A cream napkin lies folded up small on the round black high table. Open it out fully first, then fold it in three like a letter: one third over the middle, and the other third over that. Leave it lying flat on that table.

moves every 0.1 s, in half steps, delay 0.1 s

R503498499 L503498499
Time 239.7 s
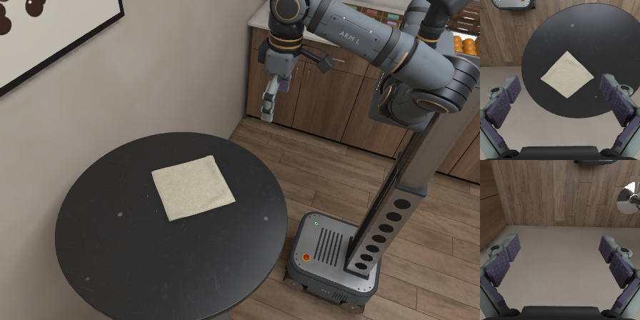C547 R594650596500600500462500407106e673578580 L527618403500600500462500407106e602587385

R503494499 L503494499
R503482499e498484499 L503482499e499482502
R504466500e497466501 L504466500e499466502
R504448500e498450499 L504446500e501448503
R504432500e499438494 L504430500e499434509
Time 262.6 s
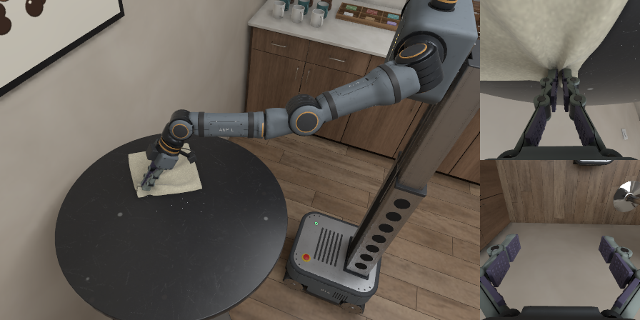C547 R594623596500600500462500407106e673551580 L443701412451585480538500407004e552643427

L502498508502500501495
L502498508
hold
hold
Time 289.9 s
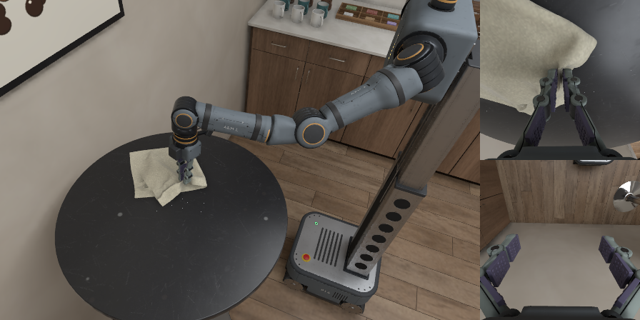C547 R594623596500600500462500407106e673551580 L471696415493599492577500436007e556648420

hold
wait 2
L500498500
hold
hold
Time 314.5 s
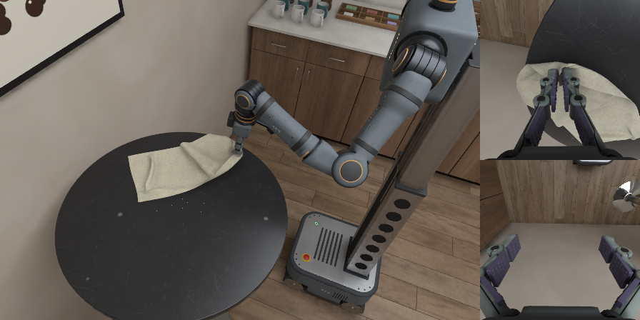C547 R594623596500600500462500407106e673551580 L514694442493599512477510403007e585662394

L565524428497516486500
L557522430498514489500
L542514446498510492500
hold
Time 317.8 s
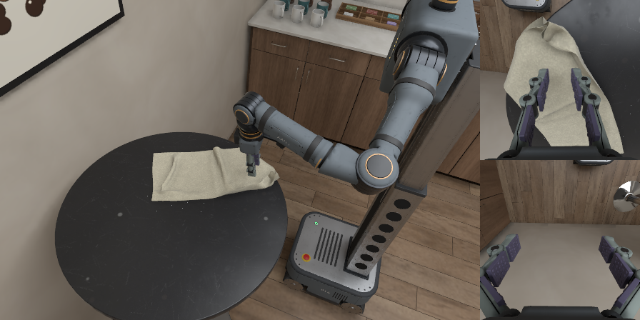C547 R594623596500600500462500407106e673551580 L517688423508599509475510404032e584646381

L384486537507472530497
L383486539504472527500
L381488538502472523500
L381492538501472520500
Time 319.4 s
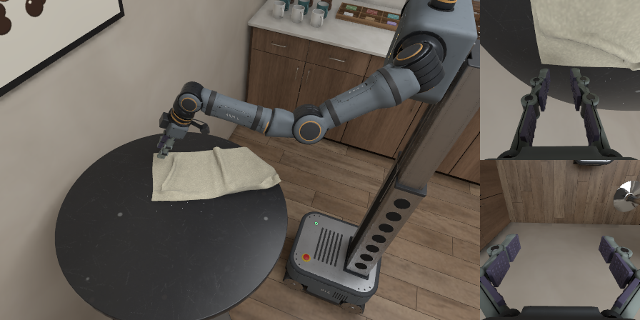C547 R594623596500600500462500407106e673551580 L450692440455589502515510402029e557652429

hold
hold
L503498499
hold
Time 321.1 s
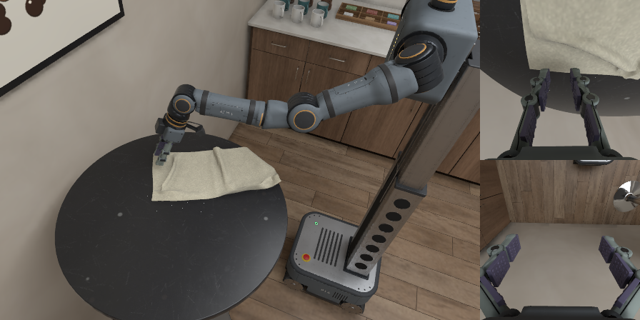C547 R594623596500600500462500407106e673551580 L449699436462592490529502404029e552644435

L508522495
hold
L508504498500500500497
L506504499500500500496
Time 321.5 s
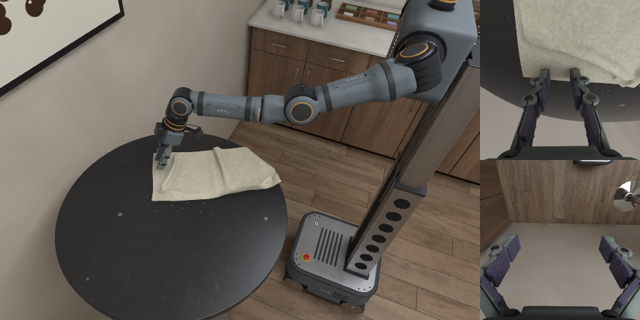C547 R594623596500600500462500407106e673551580 L449701436464593488532500405029e551642436

L504504498500500500508
hold
hold
hold
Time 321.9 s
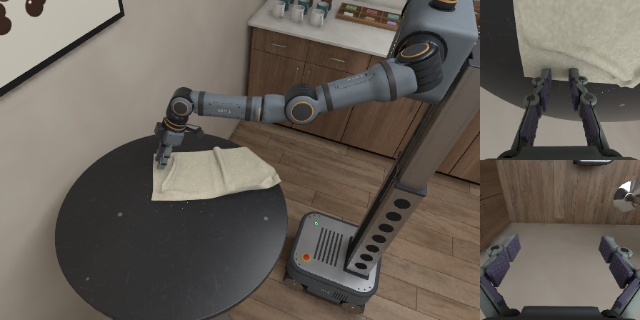C547 R595623596500600500462500407106e673551580 L449701436464593488532500405027e551642437

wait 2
L504500498
L504498498500500500497
hold
L505498496500500500492
L506498494
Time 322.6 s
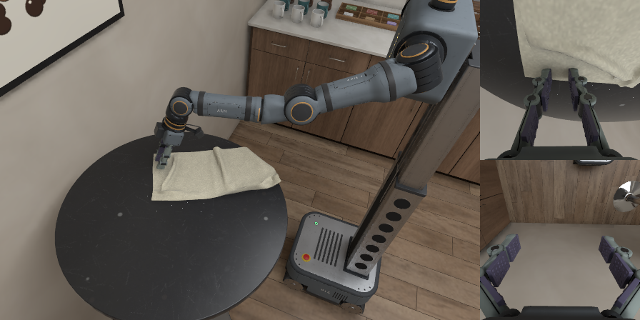C547 R594623596500600500462500407106e673551580 L449701436464593488532500405022e551642437

hold
L507498493
hold
L506498494
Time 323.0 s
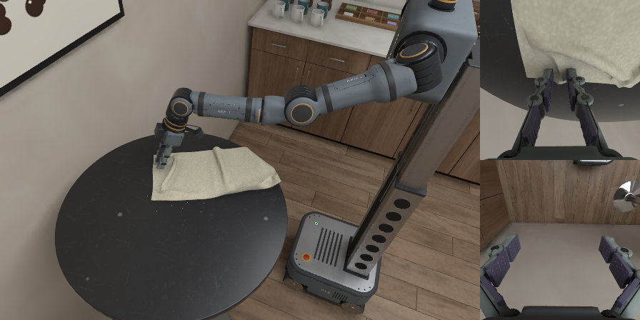C547 R594623596500600500462500407106e673551580 L450701435464593488532500405019e551643436

hold
hold
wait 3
L507498497
hold
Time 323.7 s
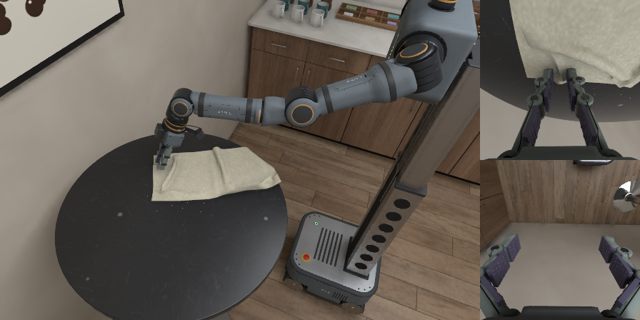C547 R594623596500600500462500407106e673551580 L450701435464593488532500405019e552643436

hold
hold
hold
L504498500500500500505
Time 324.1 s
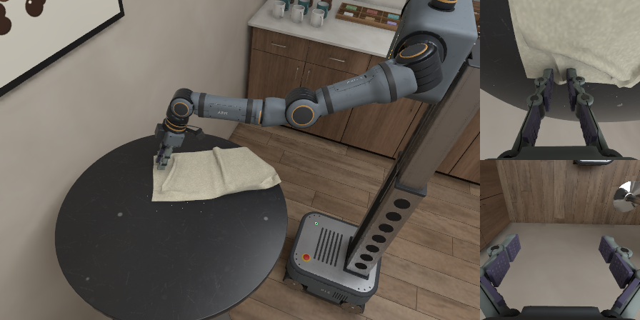C547 R594623596500600500462500407106e673551580 L450701434464593488532500405019e552644435

L503498502500500500510
L503498507
L503498507
hold
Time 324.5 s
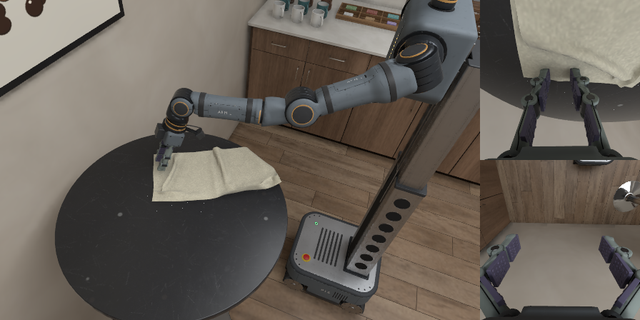C547 R594623596500600500462500407106e673551580 L450701435464593488532500405029e552643436

hold
L503496502
hold
hold
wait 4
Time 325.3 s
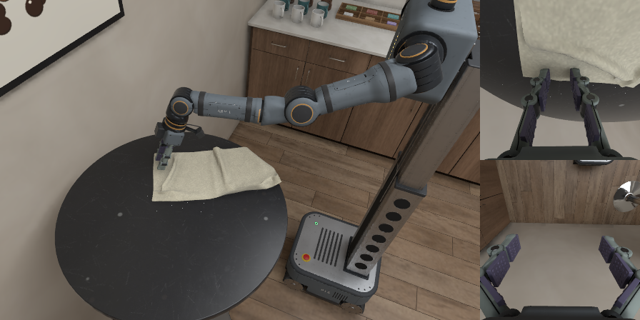C547 R594623596500600500462500407106e673551580 L450701436465593488532500405029e552643436

L503494499
hold
hold
L506496499
hold
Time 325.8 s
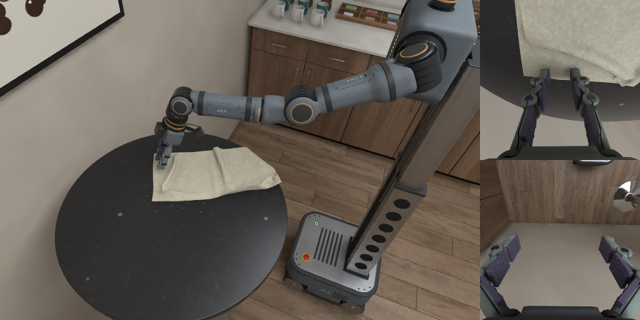C547 R594623596500600500462500407106e673551580 L450701436465593488532500405029e551642436

hold
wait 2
L505498496500500500494
hold
L506498494500500500490
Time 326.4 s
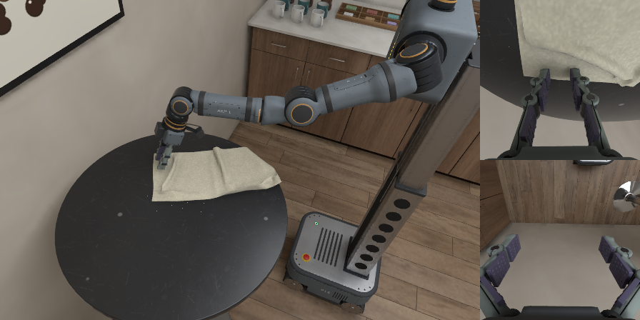C547 R594623596500600500462500407106e673551580 L450701435465593488532500405029e552643436

L506496494
L507498493
hold
hold
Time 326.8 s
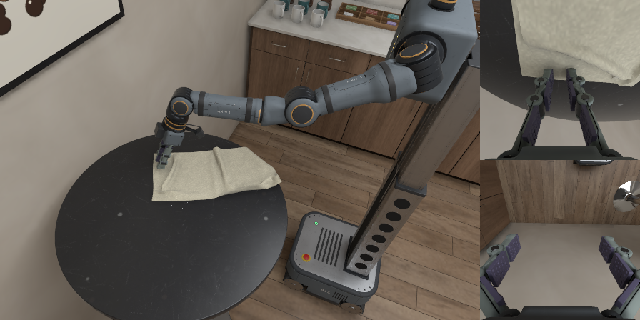C547 R594623596500600500462500407106e673551580 L450701435465593488531500405019e552643436

hold
hold
L503496502500500500510
L503496507
hold
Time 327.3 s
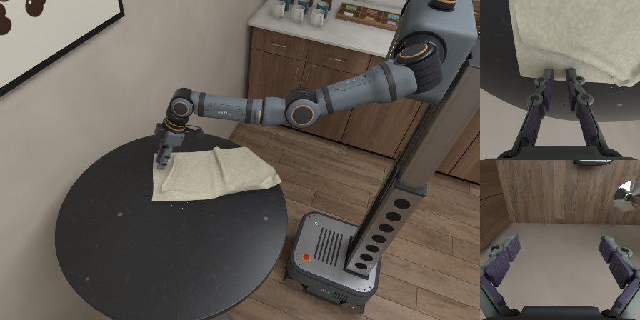C547 R594623596500600500462500407106e673551580 L450701435465593488531500405023e552643436

hold
L503498502
L504498500500500500496
hold
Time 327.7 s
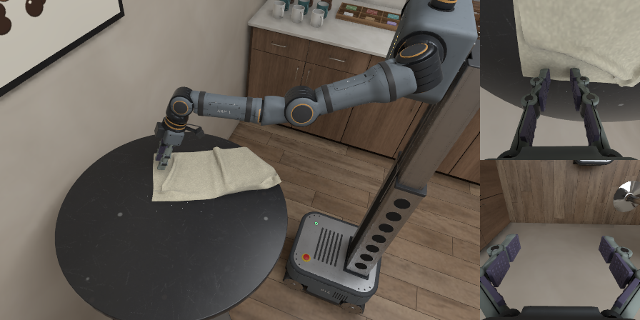C547 R594623596500600500462500407106e673551580 L450701435465593488531500405029e551643436

L505498496500500500493
hold
L506496494502500501497
L506496494
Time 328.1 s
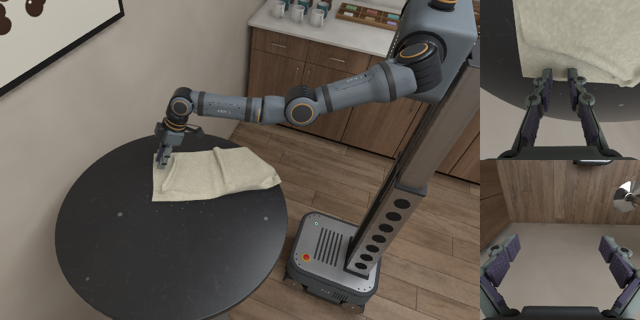C547 R594623596500600500462500407106e673551580 L450701435465593488531500405021e551643436

L507496493
L506498494
hold
hold
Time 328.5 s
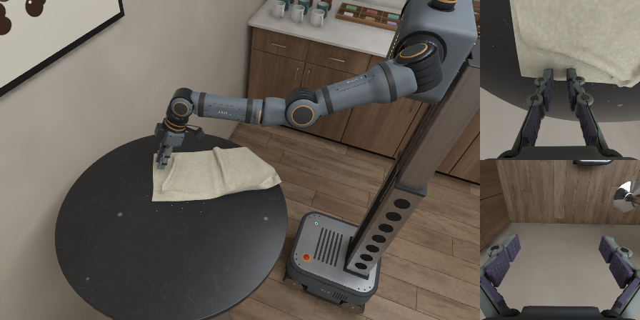C547 R594623596500600500462500407106e673551580 L450701435465593489531500405019e552644435

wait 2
L503496502500500500510
L503496507
L502498508
hold
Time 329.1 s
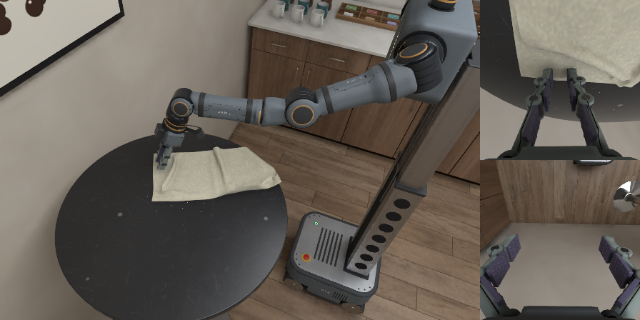C547 R594623596500600500462500407106e673551580 L450701435465593489531500405029e552643436

hold
L504496500499500502497
L506496499500500500495
L505498496500500500494
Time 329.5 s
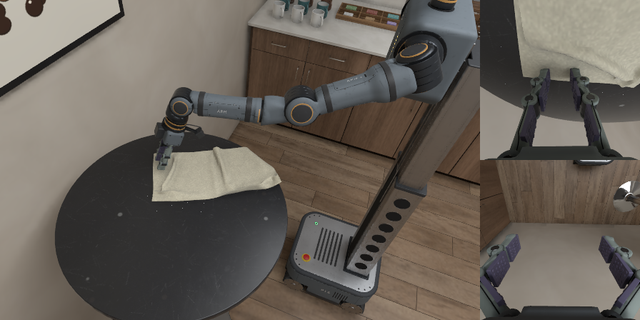C547 R594623596500600500462500407106e673551580 L450701436465593488531500405028e551643436

L506498494
L506498494500500500497
L506496494
L506498494
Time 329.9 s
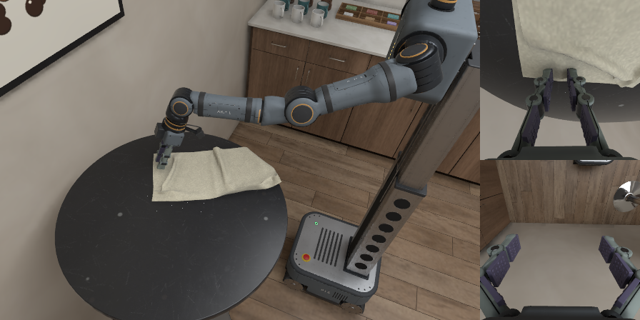C547 R594623596500600500462500407106e673551580 L450701435465593488531500405019e552643436

L506498494
hold
hold
hold
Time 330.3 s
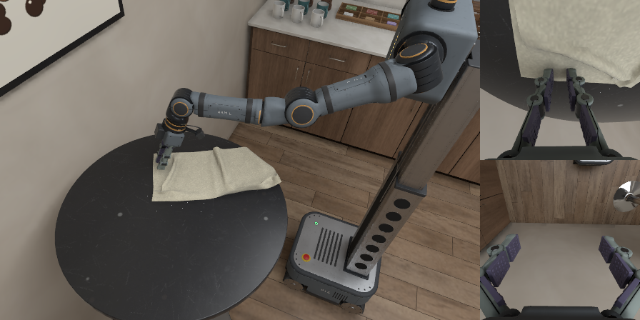C547 R594623596500600500462500407106e673551580 L450701434465593488531500405019e552643435

L503496502500500500510
L503496507
hold
hold
L503498502
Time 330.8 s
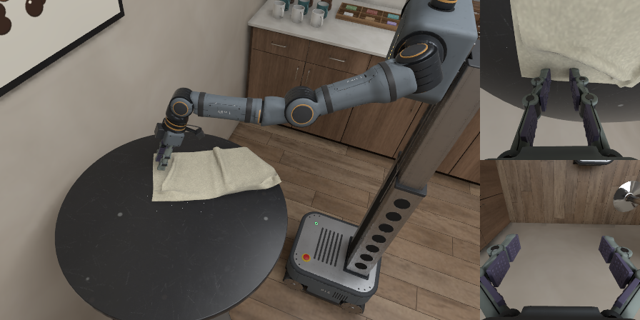C547 R594623596500600500462500407106e673551580 L450701435465593488531500405029e551643436

L504498500500500500497
hold
L505498496500500500493
hold
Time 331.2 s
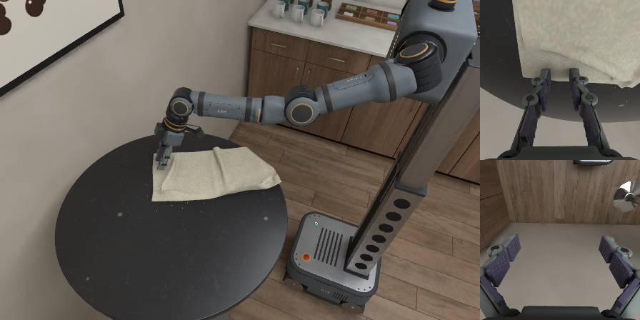C547 R594623596500600500462500407106e673551580 L450701435465593488531500405024e551643436

L506498494499500502495
L506496494
L506496494
L506498494
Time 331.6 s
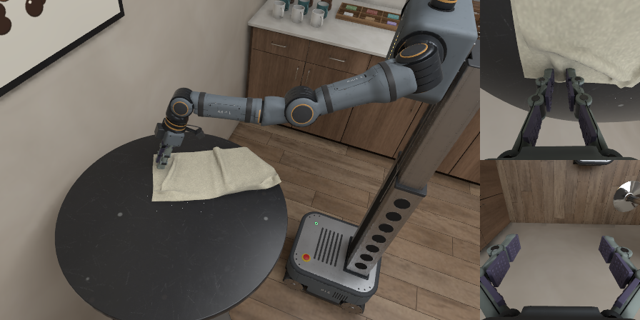C547 R594623596500600500462500407106e673551580 L450701435464593488531500405017e552644436

hold
hold
L506496499500500500503
hold
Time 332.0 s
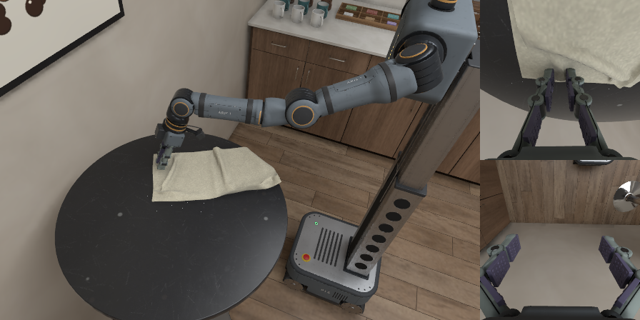C547 R594623596500600500462500407106e673551580 L450701434464593488531500405017e552644435

hold
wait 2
L504498498500500500493
L505498496
L506498494
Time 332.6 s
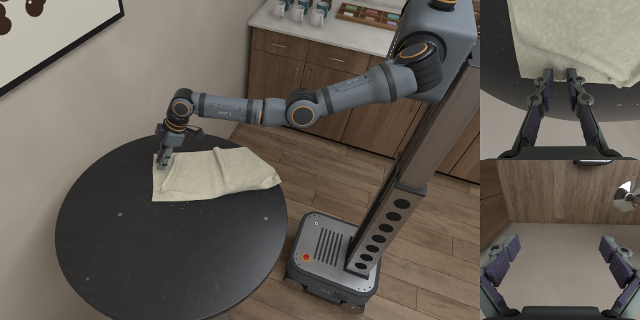C547 R594623596500600500462500407106e673551580 L450701434465593488531500405020e552644435

L506498494
L506498494502500501497
hold
hold
